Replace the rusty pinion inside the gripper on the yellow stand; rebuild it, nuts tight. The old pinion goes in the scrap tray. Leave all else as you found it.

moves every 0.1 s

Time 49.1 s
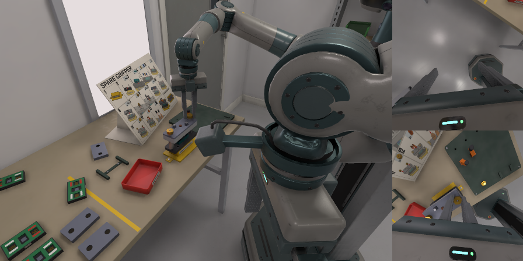C536 R491620439500600500598500521023e529539513 L522585290500600500497500600128e599512253

hold
R501499501500488500500
R501499501500466500500
R501499501500446500500e497509501
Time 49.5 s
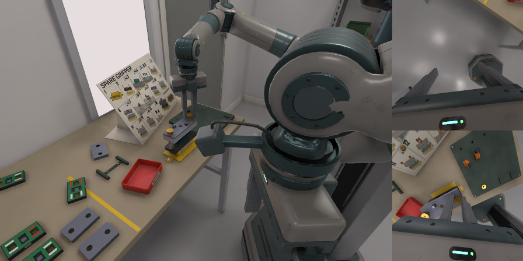C536 R491620439500600500592500540023e529539514 L522585290500600500497500600128e599512253

R501499501500434500500
R501499501500430500500
R501499501500429500500
R502499501500429500500e498511502
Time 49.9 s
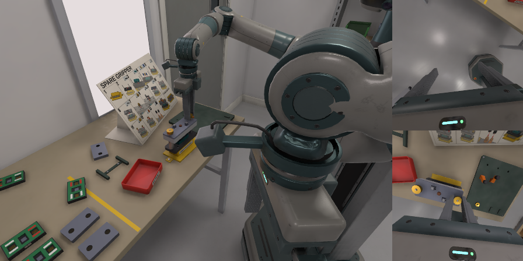C536 R491620438500600500536500593023e528543514 L522585290500600500497500600128e599512253

R502499501500429500500
R502499502500429500500
R502499502500429500500e498510502
R502499502500429500500
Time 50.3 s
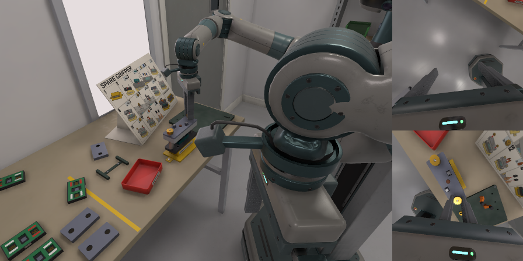C536 R491620438500600500457500590023e528547515 L522585290500600500497500600128e599512253

R502499502500429500500
R502499503500428500500
R502499503500428500500e498509500
R501499503500429500500
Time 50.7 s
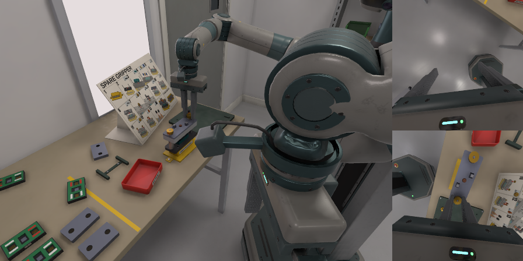C536 R491619438500600500405500530023e527550515 L522585290500600500497500600128e599512253

R501499503500429500500
R501499503500429500500
R501499503500429500500e498507499
R501499503500429500500
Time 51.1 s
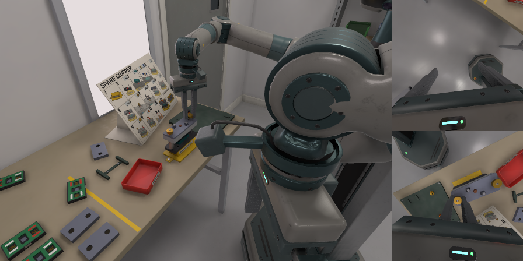C536 R491619438500600499413500451023e527553516 L522585290500600500497500600128e599512253

R501499503500429500500
R500499503501429500500
R500499503501429500500e498507499
R500499503500429500500
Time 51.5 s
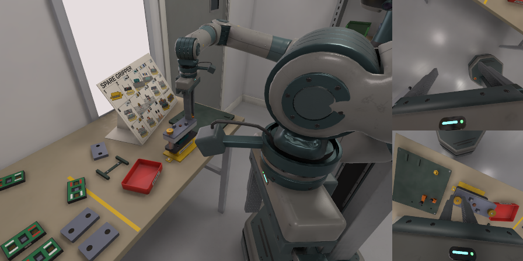C536 R491619438501600499466500406023e526555516 L522585290500600500497500600128e599512253

R500500502500428501500
R500499502501428501500e498507499
R500499502501428501500
R500499502501436501500
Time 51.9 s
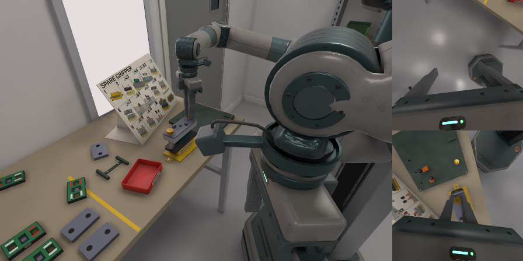C536 R491619439500600500554499416023e526558516 L522585290500600500497500600128e599512253

R500499501500448500500e498502497
R500499501500463500500
R500499501500477500500
R500499501500487500515
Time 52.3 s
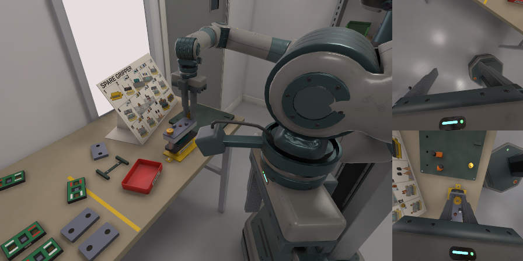C536 R491619439500600500583500445025e526558516 L522585290500600500497500600128e599512253

R500499501500494500511
hold
hold
R501500501500512501500
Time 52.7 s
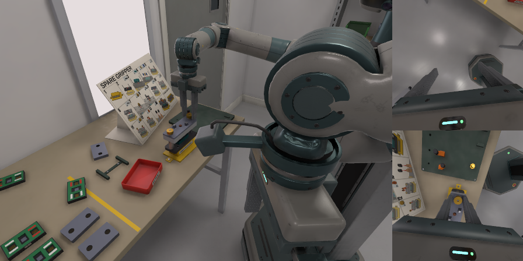C536 R491619439501600500585499447034e526558516 L522585290500600500497500600128e599512253

R501500501500533501500
R501499501500552500500
R501499500500563500500e500495499
R501499500500568500500
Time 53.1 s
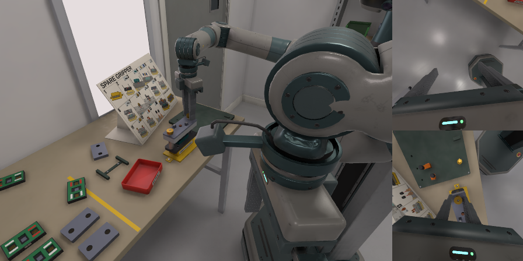C536 R491619439500600500544500410034e526558516 L522585290500600500497500600128e599512253

R501499500500569500500
R502499501500569500500e501493500
R501499501500569500500
R501499501500569500500
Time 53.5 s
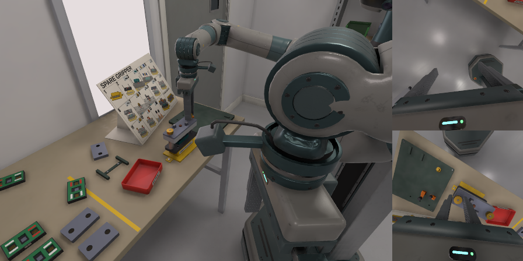C536 R491619439500600500467500406034e526555516 L522585290500600500497500600128e599512253

R501500501500569500500e501494500
R501500501499569500500
R501499501499569500500
R501499501500569500500e501492499
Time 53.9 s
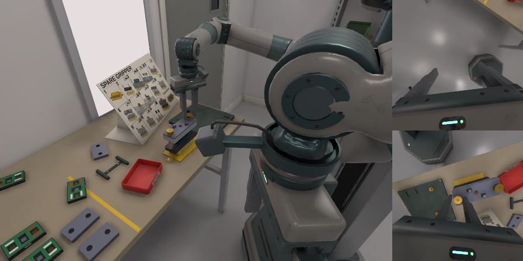C536 R491620439500600500410500457034e527553516 L522585290500600500497500600128e599512253

R501499501500569500500
R501499500500569500500
R501499500500570501500e501491498
R501499500500570501500
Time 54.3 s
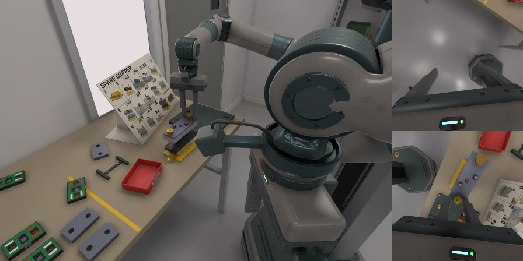C536 R491619439500600500406500534034e527550516 L522585290500600500497500600128e599512253

R501499501500569501500
R501499501500569500500e501491498
R501499501500569500500
R501499501500569500500
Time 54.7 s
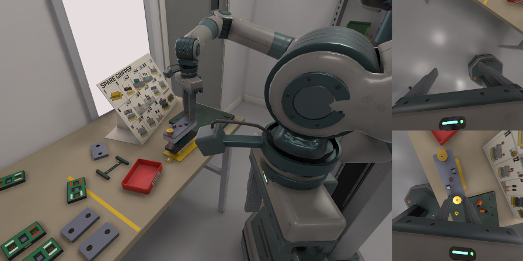C536 R491619439500600500458500591034e528547515 L522585290500600500497500600128e599512253

R501499501500569500500e501490497
R501499501500569500500
R501499501500569501500
R501499501500558501500
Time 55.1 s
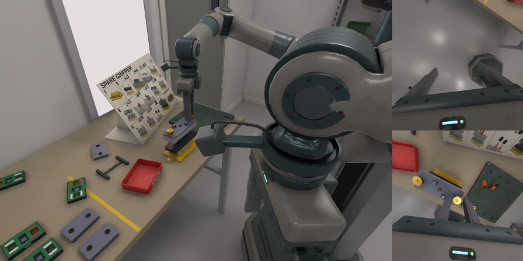C536 R491620439500600500535500594034e528544515 L522585290500600500497500600128e599512253

R501499500500537501500
hold
hold
hold
